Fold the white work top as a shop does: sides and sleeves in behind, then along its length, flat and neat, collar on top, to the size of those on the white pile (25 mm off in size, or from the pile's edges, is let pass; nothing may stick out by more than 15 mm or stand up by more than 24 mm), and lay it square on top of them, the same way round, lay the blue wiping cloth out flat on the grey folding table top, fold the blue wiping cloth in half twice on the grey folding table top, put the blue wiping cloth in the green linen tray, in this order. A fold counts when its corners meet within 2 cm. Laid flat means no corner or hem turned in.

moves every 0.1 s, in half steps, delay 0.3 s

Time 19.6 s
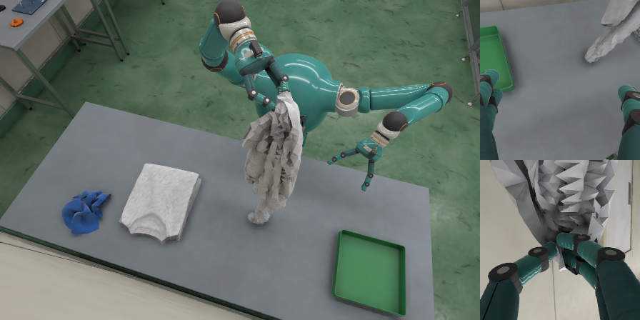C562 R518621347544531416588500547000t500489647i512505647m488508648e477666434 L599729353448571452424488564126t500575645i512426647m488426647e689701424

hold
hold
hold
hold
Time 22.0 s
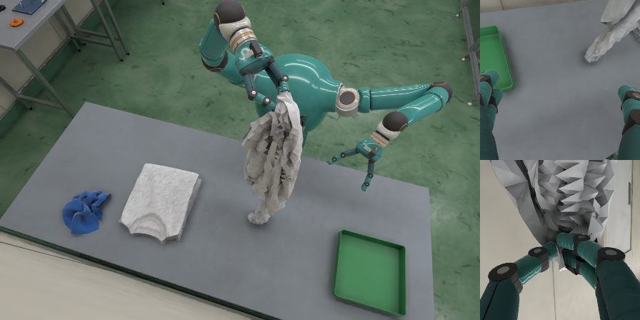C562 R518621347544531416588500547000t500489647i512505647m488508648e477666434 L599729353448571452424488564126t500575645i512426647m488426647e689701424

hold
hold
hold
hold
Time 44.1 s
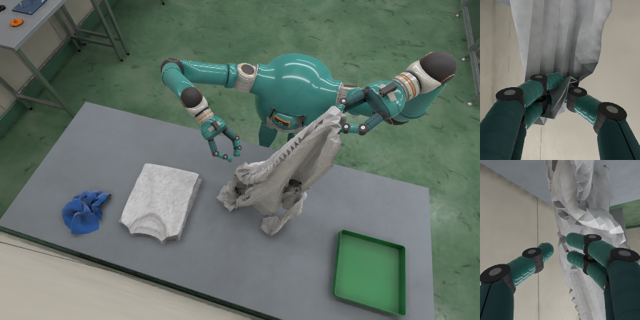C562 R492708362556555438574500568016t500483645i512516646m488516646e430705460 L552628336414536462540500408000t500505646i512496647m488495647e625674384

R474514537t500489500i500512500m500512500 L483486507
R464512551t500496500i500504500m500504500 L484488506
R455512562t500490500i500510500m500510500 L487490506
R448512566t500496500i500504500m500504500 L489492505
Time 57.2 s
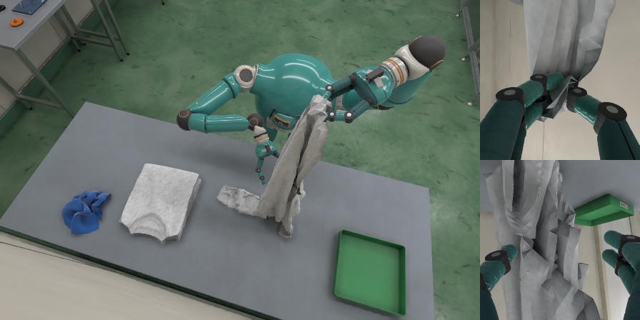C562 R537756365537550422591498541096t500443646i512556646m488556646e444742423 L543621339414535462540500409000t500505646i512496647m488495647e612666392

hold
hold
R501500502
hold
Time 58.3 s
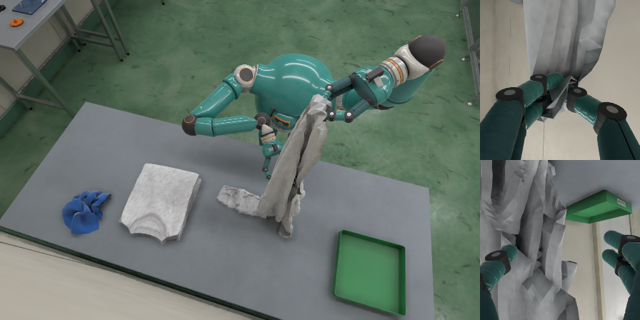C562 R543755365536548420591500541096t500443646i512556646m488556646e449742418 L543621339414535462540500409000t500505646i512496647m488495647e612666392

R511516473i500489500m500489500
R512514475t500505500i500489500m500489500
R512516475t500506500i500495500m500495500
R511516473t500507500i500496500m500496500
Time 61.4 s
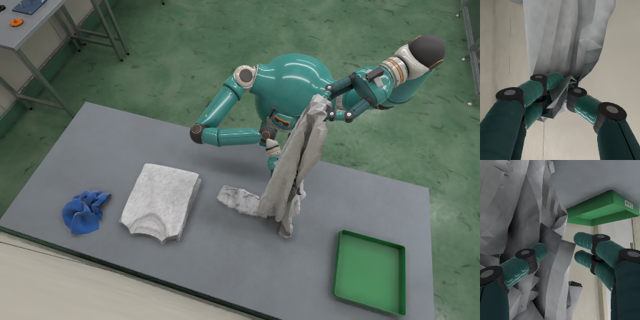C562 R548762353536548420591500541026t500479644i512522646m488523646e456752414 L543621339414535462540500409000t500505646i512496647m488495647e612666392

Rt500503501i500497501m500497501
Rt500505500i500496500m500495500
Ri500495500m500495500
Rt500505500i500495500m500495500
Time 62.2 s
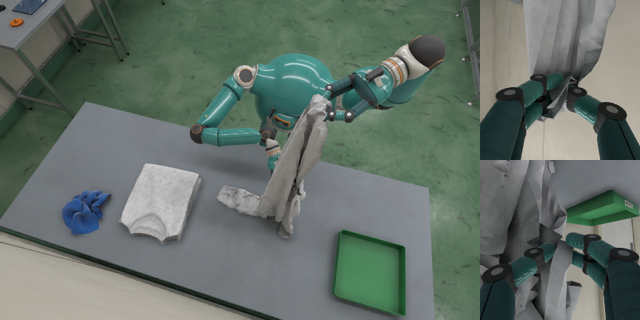C562 R548762353536548420591500541010t500487645i512514647m488514647e456752414 L543621339414535462540500409000t500505646i512496647m488495647e612666392

Rt500505500i500495500m500494500
Rt500506499i500494499m500493499
Rt500502499i500493499m500492499
Ri500493499m500494499
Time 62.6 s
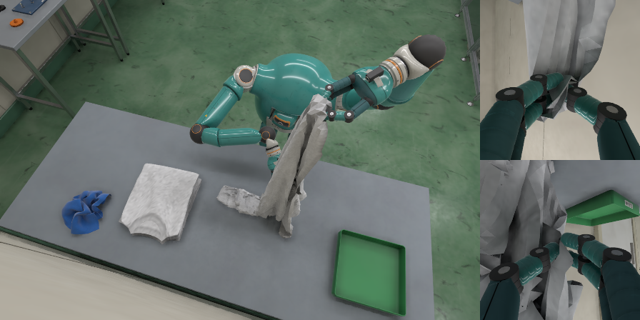C562 R548762353536548420591500541000t500492646i512509647m488510647e456752414 L543621339414535462540500409000t500505646i512496647m488495647e612666392

Rt500510496i500493497m500491496
Rt500521490i500486493m500484492
Rt500530482i500480488m500478487
Rt500531481i500478487m500476486
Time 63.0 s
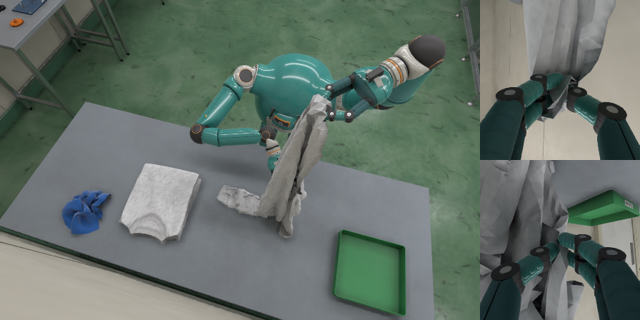C562 R548762353536548420591500541000t500491647i512506648m488507649e456752414 L543621339414535462540500409000t500505646i512496647m488495647e612666392

Rt500530481
hold
hold
hold
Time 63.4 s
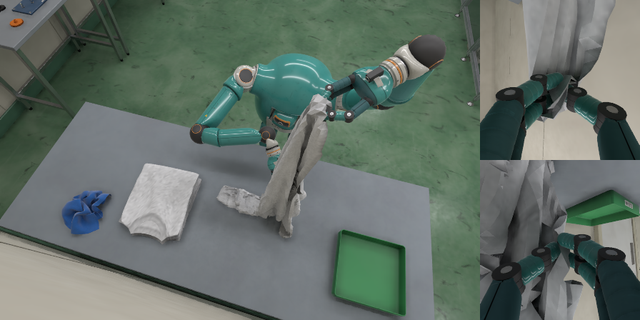C562 R548762353536548420591500541000t500493646i512505647m488506648e456752414 L543621339414535462540500409000t500505646i512496647m488495647e612666392

hold
hold
hold
hold
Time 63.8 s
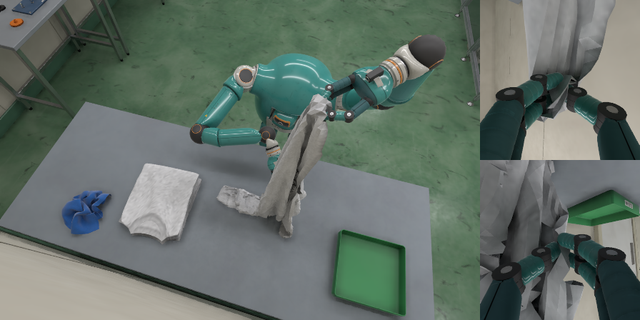C562 R548762353536548420591500541000t500493646i512505647m488506648e456752414 L543621339414535462540500409000t500505646i512496647m488495647e612666392

hold
R487488506500498500500 L511502498
R471472510501496502500 L524506493
R454458514503492501500 L540508488
R444448516503490501500t500529482m500477487e440446547 L548512485
R437442518504490502500 L552512484
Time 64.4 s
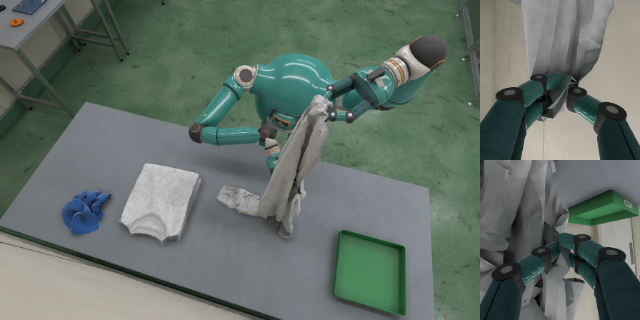C562 R546760354537548421591500542000t500493646i512505647m488506647e455752415 L544621339414535462540500409000t500505646i512496647m488495647e613666391

R436440519504490502500 L552512484
R436442519503488501500 L552514484
R437442518503490501500 L549514486
R438440515503492501500e463448566 L544516487
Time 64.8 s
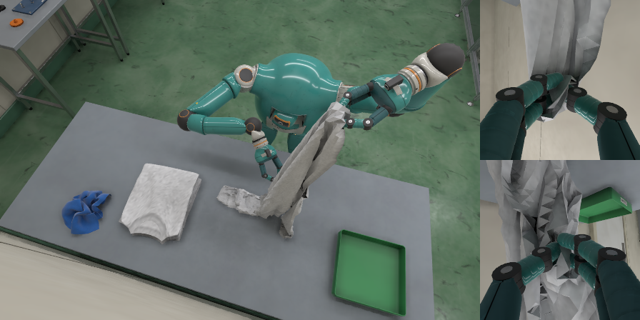C562 R534749357541551424588500548000t500493646i512505647m488506647e443741424 L555624336414535462541500409000t500505646i512496647m488495647e621669388

R437438514500494500500 L541516489
R436438512500494500500 L536516493
R435444515500496500500 L532520493
R437440514500496500500 L530520494
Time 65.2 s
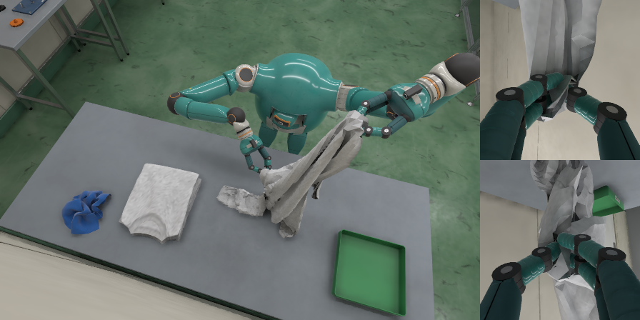C562 R521736361546552428584500554000t500493646i512505647m488506647e433731438 L565627333414535462541500409000t500505646i512496647m488495647e629673385

R436440512500496500500 L530518494
R436440509499496498500 L530518494
R437440511 L529516497
R437440511498498501500 L529518497
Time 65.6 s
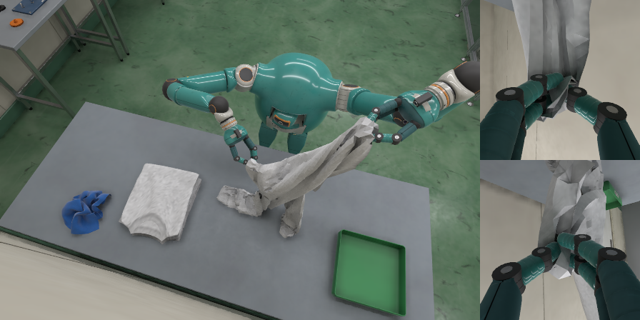C562 R507723364549552430582500557000t500493646i512505647m488506647e428723451 L572631331414535462541500409000t500505646i512496647m488495647e636677383

R437440511498496501500 L530518494
R440440511499496498500 L529520493
R443438512499496498500 L528520495
R446434510 L527520497502502499500
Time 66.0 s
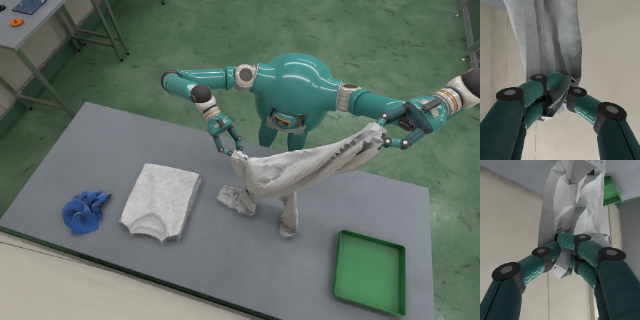C562 R493711366550551430581500559000t500493646i512505647m488506647e426719459 L578635330414535462541500409000t500505646i512496647m488495647e642681382

R451430506 L525522498502504496500
R458426502 L524524496503504493500
R462422501 L522524497502504492500
R465420502 L521524498503504491500
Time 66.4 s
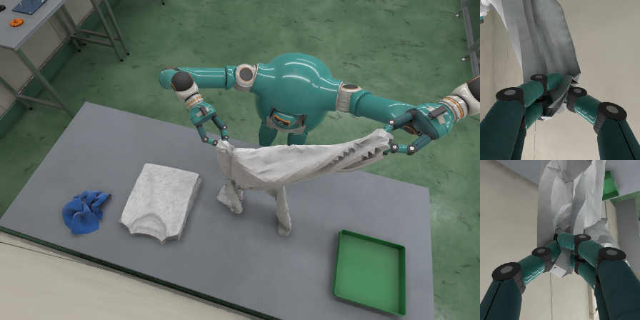C562 R481697368552551431579500561000t500493646i512505647m488506647e426716461 L584640329414536463540500408000t500505646i512496647m488495647e647685381

R467420501 L519526499504504492500
R468418502 L519526499504504492500
R469418501 L519526499503506491500
R469416501 L518526498503506491500
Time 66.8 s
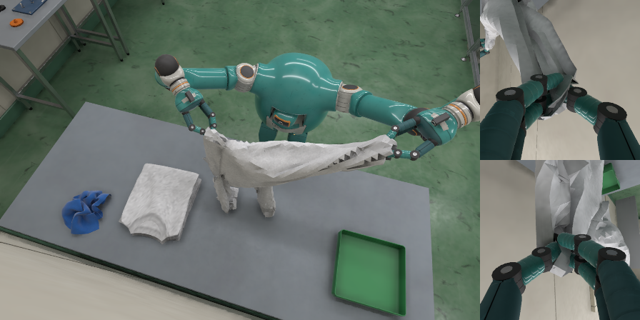C562 R473680369553551432579500561000t500493646i512505647m488506647e429711454 L588645329416542466537500407000t500505646i512496647m488495647e649687381

R468418500 L518526498503504493500
R474434501 L516520499503504493500
R481452501 L512514499
R488474501
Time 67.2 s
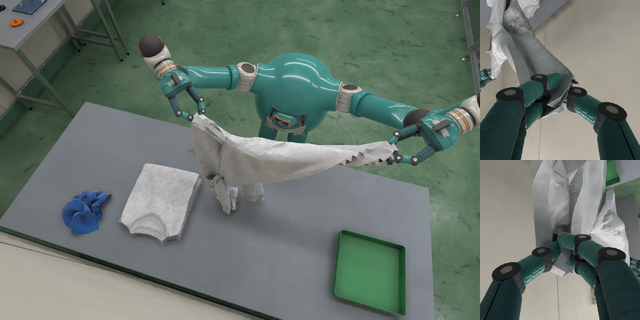C562 R466662369553551432579500561000t500493646i512505647m488506647e436700445 L592651329417548471533500406000t500505646i512496647m488495647e650688381

L501502502
hold
hold
hold
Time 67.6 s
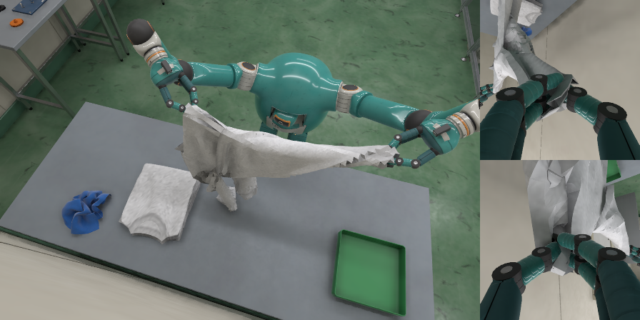C562 R463654369552551432579500561000t500493646i512505647m488506647e443691441 L594654329418550472532500405000t500505646i512496647m488495647e652689381

hold
hold
hold
hold
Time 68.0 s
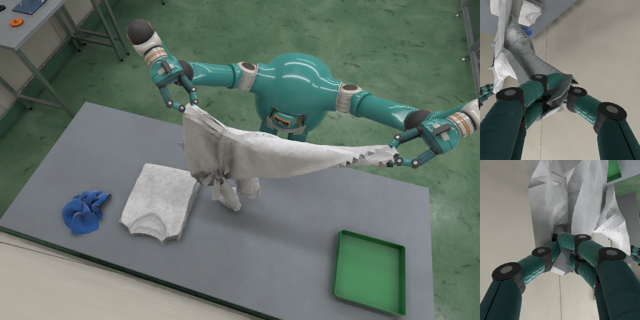C562 R463654369552551431580500561000t500493646i512505647m488506647e443691442 L594654329418550472532500405000t500505646i512496647m488495647e652689381

hold
hold
hold
hold
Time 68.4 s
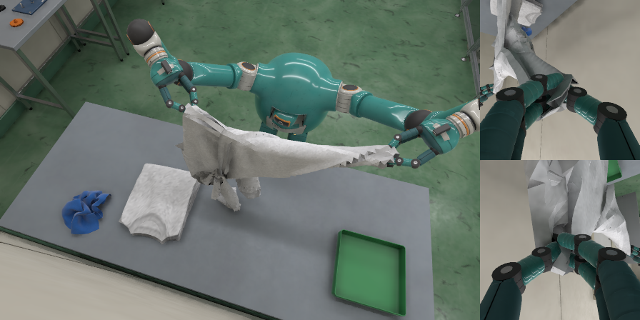C562 R463654369552551431580500561000t500493646i512505647m488506647e443691442 L594654329418550472532500405000t500505646i512496647m488495647e652689381

hold
hold
hold
hold
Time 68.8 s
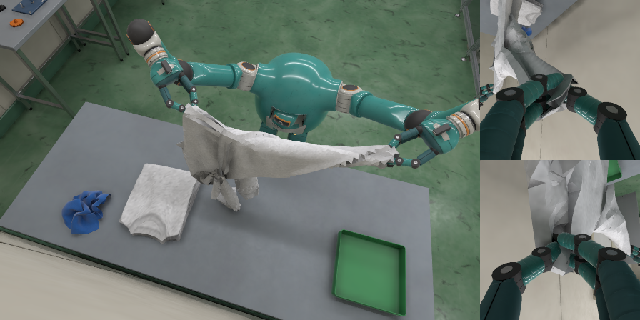C562 R463654369552551431580500561000t500493646i512505647m488506647e443691442 L594654329418550472532500405000t500505646i512496647m488495647e652689381

hold
hold
hold
hold
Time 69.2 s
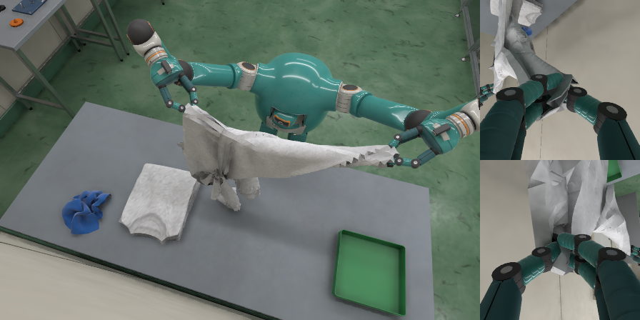C562 R463654369552551431580500561000t500493646i512505647m488506647e443691442 L594654329418550472532500405000t500505646i512496647m488495647e652689381

hold
hold
hold
hold
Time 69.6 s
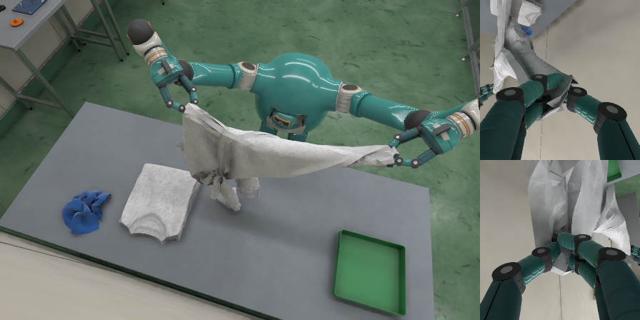C562 R463654369552551431580500561000t500493646i512505647m488506647e443691442 L594654329418550472532500405000t500505646i512496647m488495647e652689381

hold
hold
hold
hold
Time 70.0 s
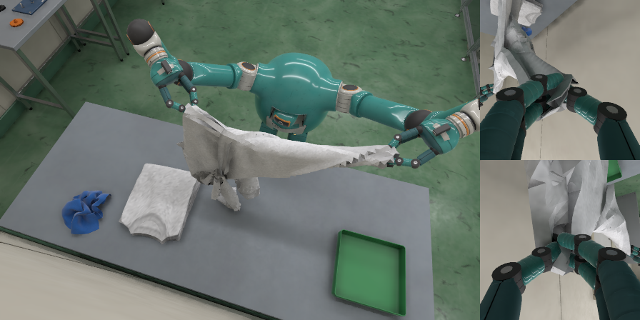C562 R463654369552551431580500561000t500493646i512505647m488506647e443691442 L594654329418550472532500405000t500505646i512496647m488495647e652689381

hold
hold
hold
hold
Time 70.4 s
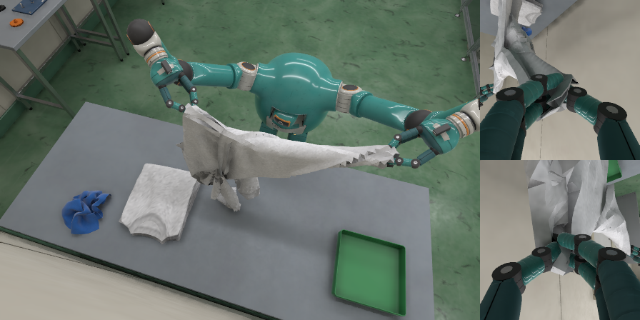C562 R463654369552551431580500561000t500493646i512505647m488506647e443691442 L594654329418550472532500405000t500505646i512496647m488495647e652689381

R509496496 L496518501502500499500
R520492491499500498500 L488538501502502499500
R535488484497500499500 L481558501
R543484481497502499500 L474574501499504498500
R546482479496502498500 L472584502501504497500
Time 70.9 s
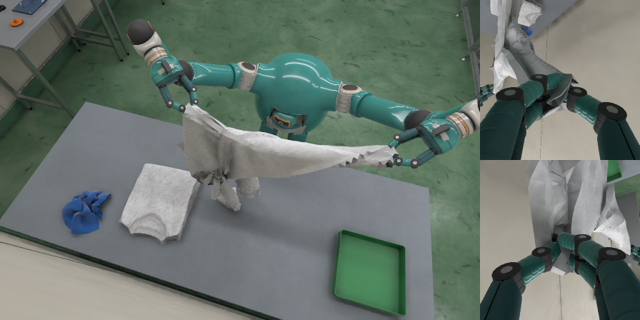C562 R463654369552551431580500561000t500493646i512505647m488506647e443691441 L593655329418550472532500405000t500505646i512496647m488495647e652690381

R547482480 L471584503502504499500
R547482480498502497500 L471584503502504499500
R549482479496502498500 L472584505501506497500
R548484478496502498500 L472584505
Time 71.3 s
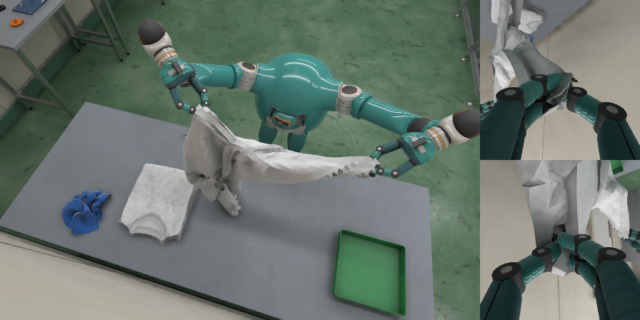C562 R472651365552549430580500560000t500493646i512505647m488506647e446689438 L588670329418551474530500405000t500505646i512496647m488495647e660701380

R546484479496502498500 L471582503501504497500
R546482479496502498500 L471584503501504497500
R546484479 L472584502502504499500
R546484479498502497500 L472582502502504499500
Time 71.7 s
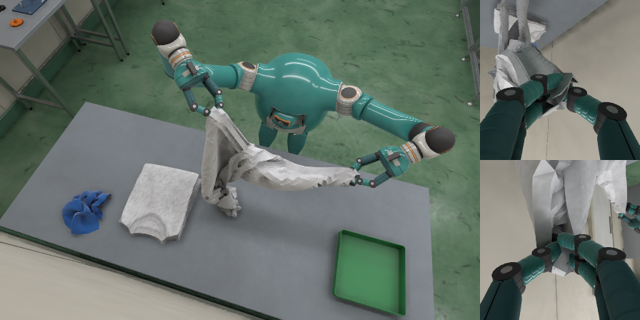C562 R482647360552547429581500559000t500493646i512505647m488506647e450687434 L582688330418553477528500404000t500505646i512496647m488495647e667709382

R545482481496502498500 L473576503501504497500t500473483
R539484483496502498500 L476566504t500480488i500516491m500514492
R533486485 L482556502500502500500t500492495i500505496m500505496
R527490487 L489540502500502500500t500510499i500489499m500490499
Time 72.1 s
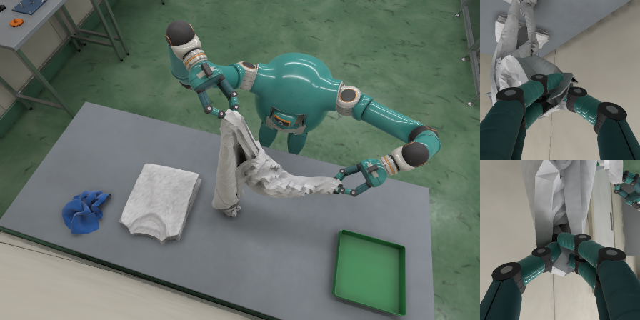C562 R492644355552545427582500558000t500493646i512505647m488506647e455684431 L576706330418554479525500403000t500505646i512496647m488495647e671716383

R522492490 L496526505t500504500i500496500m500497500
R516492492 L499516506t500512500i500488500m500489500
R513492491497500499500 L500512507t500506501i500494501m500495501
R513494491 L502510506t500512500i500488500m500488500
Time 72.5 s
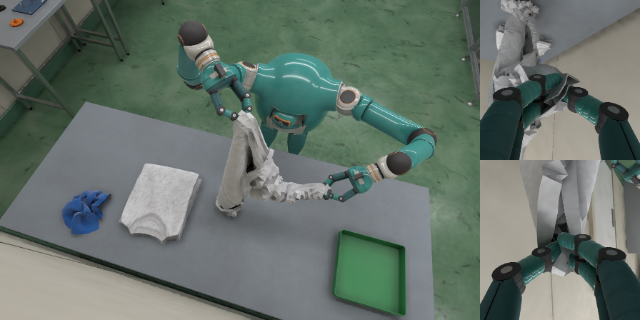C562 R500641352551544426582500557000t500493646i512505647m488506647e460682428 L572719330418555481523500403000t500507645i512493646m488493646e672719383

R513496491 L503510505t500504500i500496500m500496500
R512494492 L507506507t500510500i500490500m500490500
R512494492 L517502510t500504500i500496500m500496500
R513494494 L532494515t500511500i500489500m500489500
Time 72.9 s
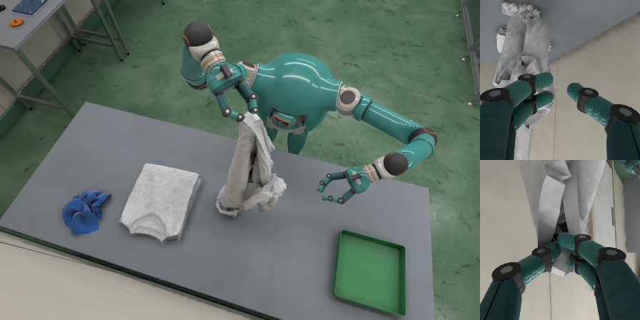C562 R503640350551543426582501557000t500493646i512505647m488506647e462681427 L572722332419555481523500403018t500518646i512483647m488484646e673720385

R512496497 L546488522t500503500i500497500m500496500
R509498499 L558480529t500510500i500490500m500490500
R508498497 L563472530t500503500i500496500m500496500
R506498498 L557462531t500511500i500489500m500489500
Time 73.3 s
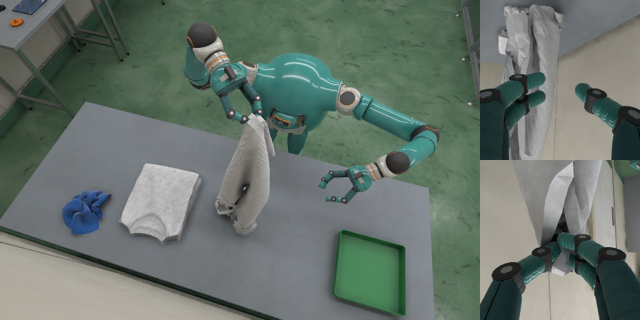C562 R506639348551543426582500557000t500493646i512505647m488506647e465679426 L575722334418555481523500403035t500527646i512475647m488475646e677719388

R506498498 L547454531t500516500i500483500m500483500
L530442530t500523500i500477500m500477500
R502500499 L513432530t500527500i500475500m500474500
L500422529t500526499i500473499m500473499
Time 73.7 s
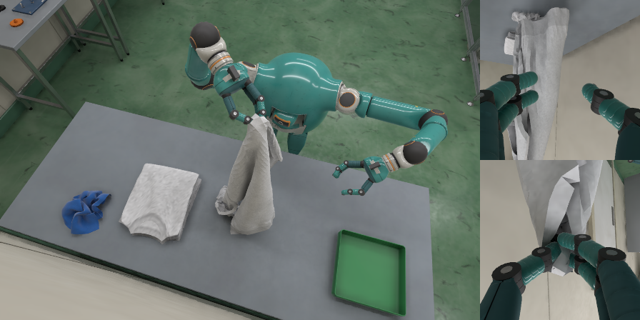C562 R507639347551543426582501557000t500493646i512505647m488506647e466679426 L588716340419555480523500403051t500535646i512466647m488466647e684711401

L495420528t500516500m500482500
L493434522i500490499m500490499
L494454516t500505499
L497476509t500502499
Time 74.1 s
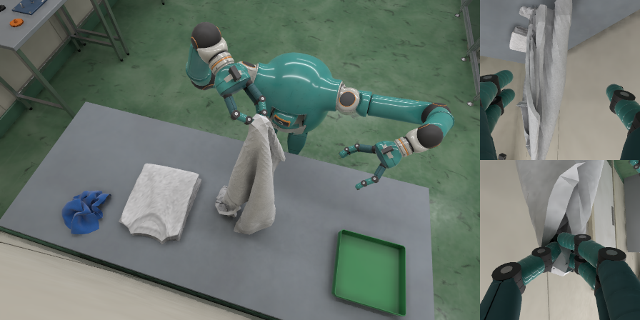C562 R508639347551543426582501557000t500493646i512505647m488506647e466679425 L592702347419555480523500403114t500566646i512436647m488436647e684709403

hold
hold
hold
hold
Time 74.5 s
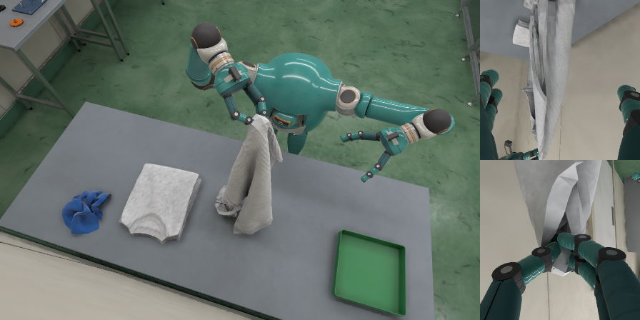C562 R508639347551543426582501557000t500493646i512505647m488506647e466679425 L590691350419555480523500403126t500575645i512426646m488426646e681709397

hold
hold
hold
hold
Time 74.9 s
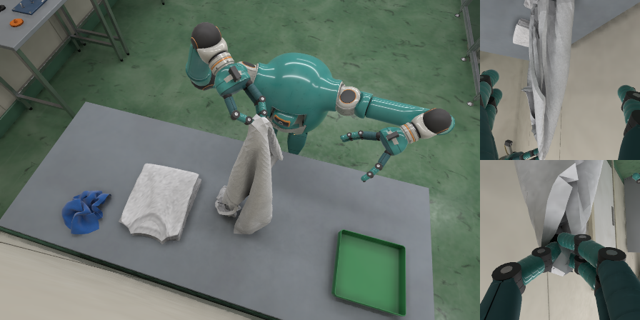C562 R508639347551543426582501557000t500493646i512505647m488506647e466679425 L590691350419555481523500403126t500575645i512426646m488426646e681709397

hold
hold
hold
hold
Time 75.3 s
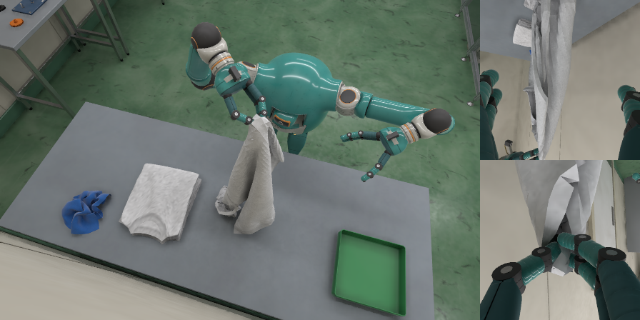C562 R508639347551543426582501557000t500493646i512505647m488506647e466679425 L590691350419555481523500403126t500575645i512426646m488426646e681709397

hold
hold
hold
hold
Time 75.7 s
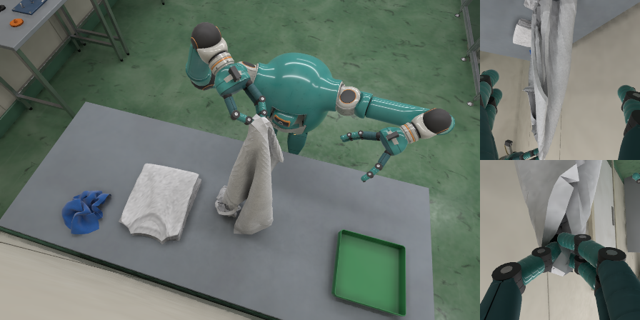C562 R508639347551543426582501557000t500493646i512505647m488506647e466679425 L590691350419555481523500403126t500575645i512426646m488426646e681709397

hold
hold
hold
hold
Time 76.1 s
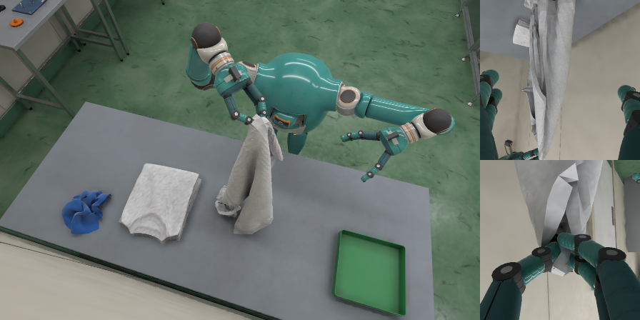C562 R508639347551543426582501557000t500493646i512505647m488506647e466679425 L590691350419555481523500403126t500575645i512426646m488426646e681709397

hold
hold
hold
hold
hold
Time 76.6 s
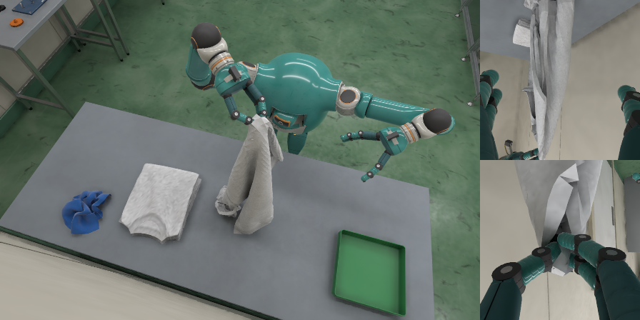C562 R508639347551543426582501557000t500493646i512505647m488506647e466679425 L590691350419555481523500403126t500575645i512426646m488426646e681709397

hold
hold
hold
hold
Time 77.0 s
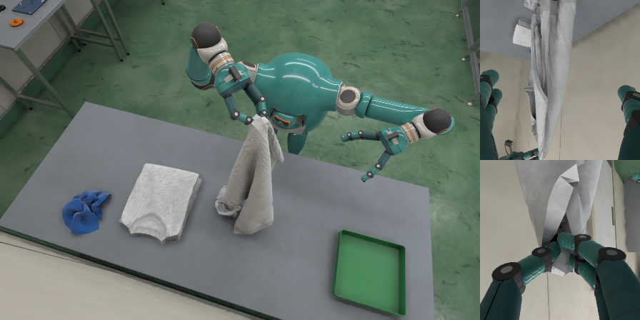C562 R508639347551543426582501557000t500493646i512505647m488506647e466679425 L590691350419555481523500403126t500575645i512426646m488426646e681709397

hold
hold
hold
hold
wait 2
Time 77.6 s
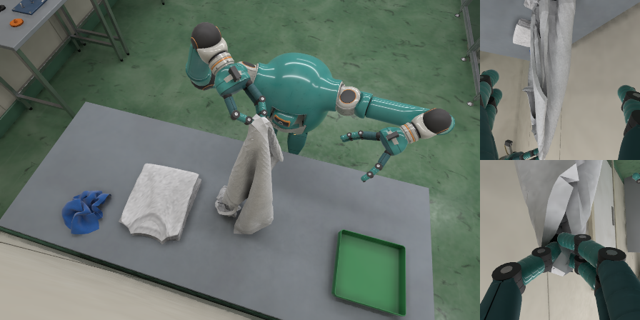C562 R508639347551543426582501557000t500493646i512505647m488506647e466679425 L590691350419555481523500403126t500575645i512426646m488426646e681709397

L484486498499502503500t500498500i500502500m500502500
L469470497498504508500t500493503i500505502m500506502
L452456494499506513500t500496500i500503500m500504500
L441444494498508516500t500492500i500509500m500509500
L432438495497508517500t500491499i500510499m500510499
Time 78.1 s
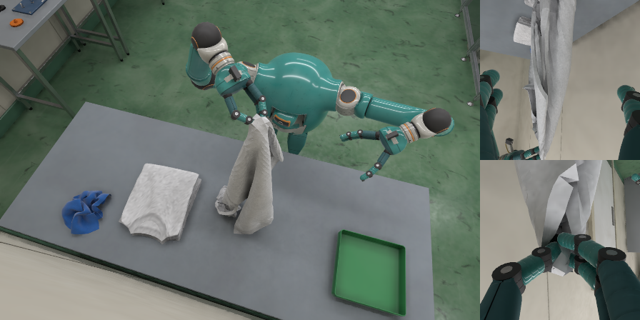C562 R508639347551543426582501557000t500493646i512505647m488506647e466679425 L588689350417553481522500402126t500573645i512427647m488427647e680710395

L429436495497506517500t500491499i500510499m500511499
L429436495498506518500t500493499i500511499m500511499
L432438495498508518500t500494500i500512500m500512500
L433438494498508518500t500494500i500513500m500513500
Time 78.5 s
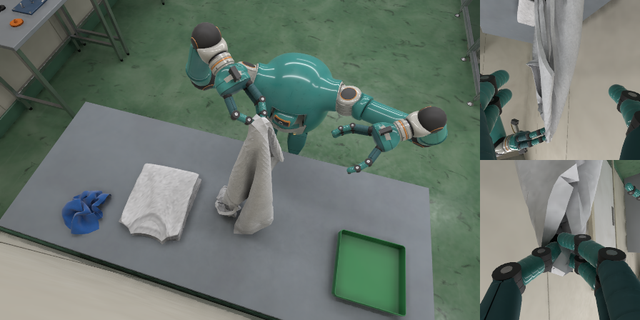C562 R508639347551543426582501557000t500493646i512505647m488506647e466679425 L575677349411544485516501401107t500563646i512438647m488439647e669710384

L432438493498508518500t500493500i500513500m500513500
L431440494498508518500t500493500i500512500m500512500
L432442495498508518500t500492500i500512500
L433450494498506516500t500491500i500511500m500510500
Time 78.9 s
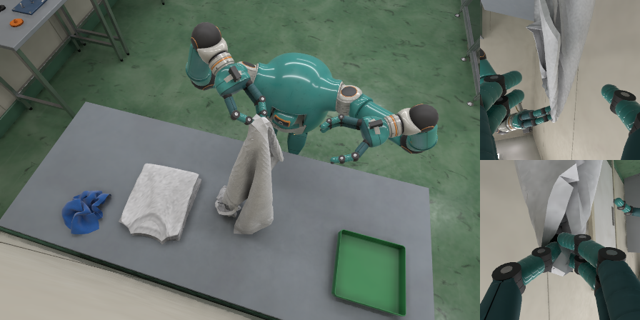C562 R508639347551543426582501557000t500493646i512505647m488506647e466679425 L560663348406532490510501401085t500555646i512453646m488453646e655706375

L435460493497504514500t500491500i500505500m500505500
L435474496t500491500i500505500m500505500
L437486499499502503500t500489500i500505500m500505500
L440494500t500488500
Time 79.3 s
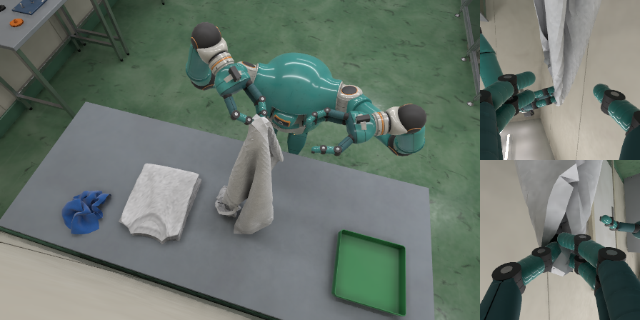C562 R508639347551543426582501557000t500493646i512505647m488506647e466679425 L545651346402521496505501400062t500545646i512466646m488465646e641702370

L443500498t500494499i500505499m500506499
L448504499t500486496i500513497m500513497
L456504499t500496499i500502500m500502500
L461504500t500489498i500506499m500506499
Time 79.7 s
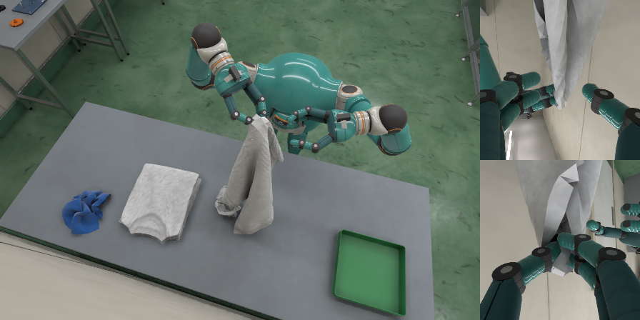C562 R508639347551543426582501557000t500493646i512505647m488506647e466679425 L532649346402518497503500400044t500532646i512471646m488470646e629698368

L467502501t500504502i500494502m500495502
L474502501
L483504497m500495501
L492504498
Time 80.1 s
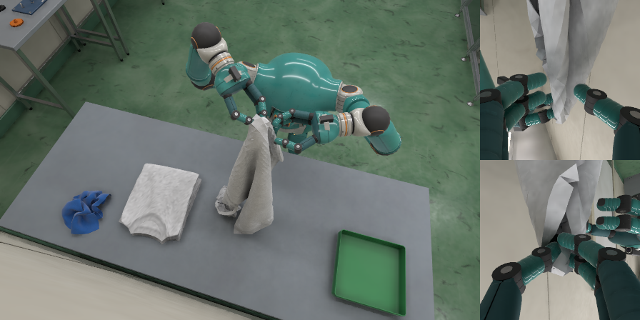C562 R508639347551543426582501557000t500493646i512505647m488506647e466679425 L522649345402518497503500400027t500522643i512478645m488478645e622697368

Li500499500
hold
hold
hold
